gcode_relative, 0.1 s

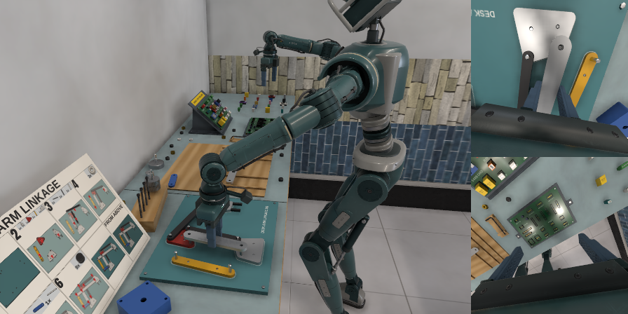R 537 -265 240, 0 0 -100, 0 -100 0, 110. L 235 727 56, 0 0 -100, -17 98 0, 32. Base. Camera -199 1373 652, 45 -79 -42, -87 -49 -1

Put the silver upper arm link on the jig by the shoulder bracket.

T2 G91 G1 X0.3 Y-0.1 Z-5.2 A0.0 B0.0 C0.0 S23.6
